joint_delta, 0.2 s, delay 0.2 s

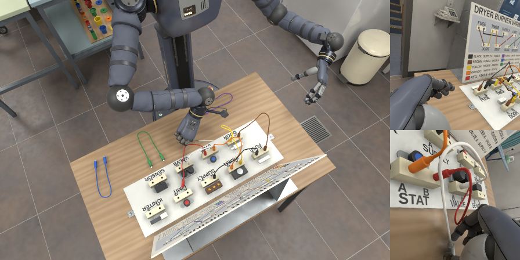R joints 67 37 -103 107 43 -109 115, 432 -247 18, -29 -28 -92, 70 -72 0, 10, tips 15 29 124, 15 65 125, 6 43 74, -10 40 66, -21 39 59. L joints 17 31 3 88 88 -74 0, 539 236 139, -16 -79 -59, -96 25 -9, 96, tips 15 12 123, 21 -106 124, 4 -106 125, -13 -107 122, -28 -104 102. Torso joints 762. Camera 941 -442 1131, -42 20 -89, 51 86 -4

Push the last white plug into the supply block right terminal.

R516495474504514509519501t500500500i500500500m500500500r500500501l500500500 L499499500499500500498500 T501
